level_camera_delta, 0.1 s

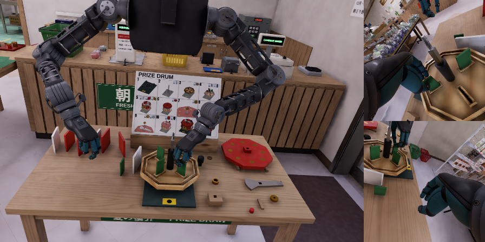R -274 544 718, 0 100 1, 83 1 -55, 21, tips 15 29 124, 23 64 125, 6 65 125, -10 40 66. L 65 593 776, -3 100 -3, 74 5 67, 17, tips 15 -32 124, 24 -64 125, 7 -64 125, -10 -40 65. Base. Camera 1516, 5 47 88, 99 -10 0

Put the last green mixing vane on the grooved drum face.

R500500500500500500501t500500500i500500500m500500500r500500500 L494467495499502499494t501494498i500503499m500503499r500500499
